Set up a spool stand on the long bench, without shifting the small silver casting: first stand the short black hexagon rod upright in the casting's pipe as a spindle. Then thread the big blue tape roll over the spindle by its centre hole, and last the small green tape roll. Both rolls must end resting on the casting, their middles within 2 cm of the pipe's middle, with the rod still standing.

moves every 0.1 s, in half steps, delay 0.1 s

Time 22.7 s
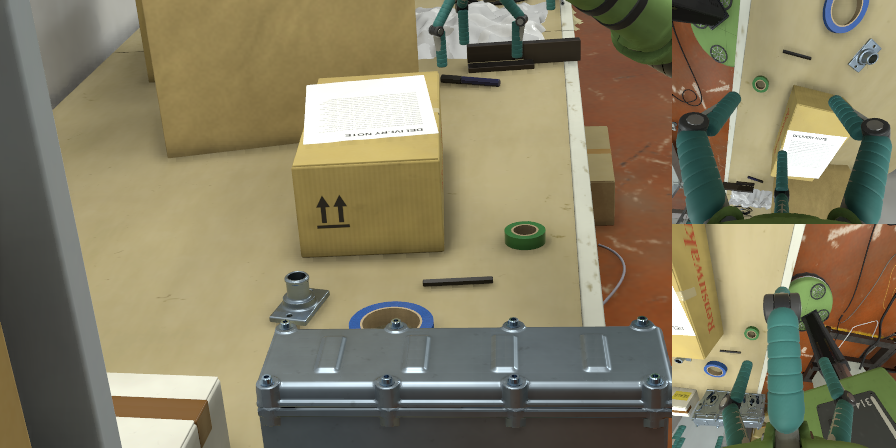C524 R587610687500600500580500560102e648573714 L539606615500600500420500440102e549557546

hold
L498506499500504500500
L497512498500512500492
L492530497500528500500
L487546494500546500485
L484562491500560500500
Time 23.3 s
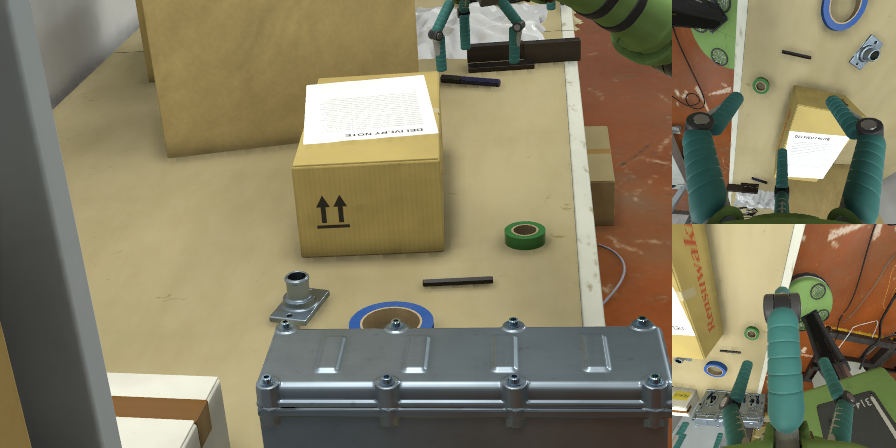C524 R587610687500600500580500560102e648573714 L538608615500600500416500445094e548559546

L481570492500568500493
L481576492500572500500
L481576492500574500493
L482576490499574502500
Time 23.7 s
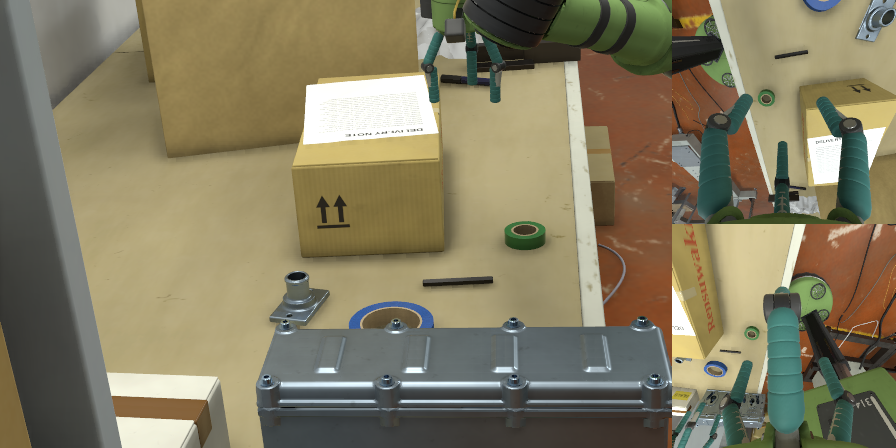C524 R587610687500600500580500560102e648573714 L535619613500600500402500480080e542572544

L482576490499574502493
L481576489499574502500
L481574489500574500492
L481574489500574500500
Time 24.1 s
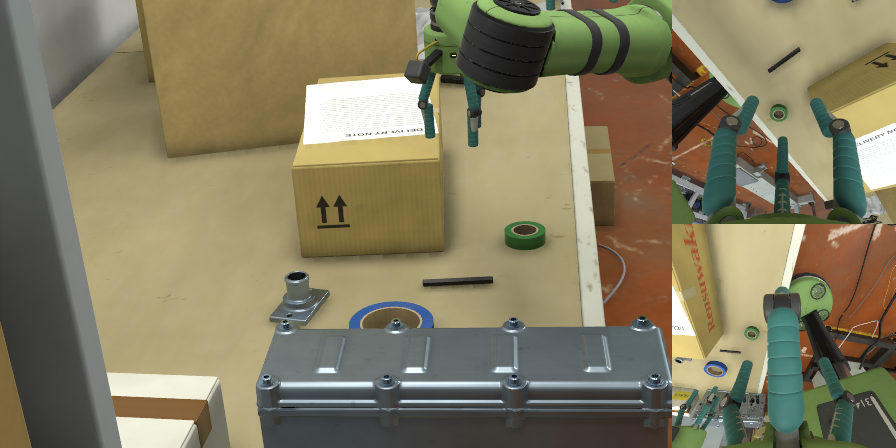C524 R587610687500600500580500560102e648573714 L532632612500600500403500523067e539581543

L480574491502574501493
L480576491502574501500
L480576491502574501494
L481576489500574500500
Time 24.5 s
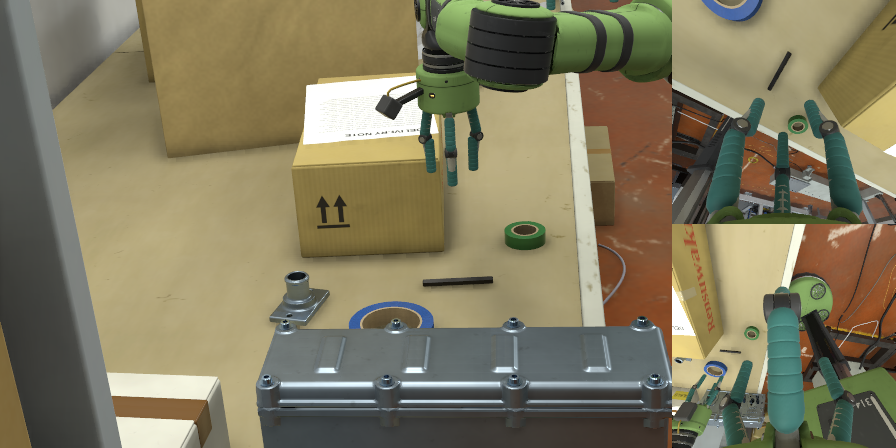C524 R587610687500600500580500560102e648573714 L529645610500600500422500562053e540581541

L481576489499574502492
L481578489501574503500
L480578491502574501500
L480578491500572500500
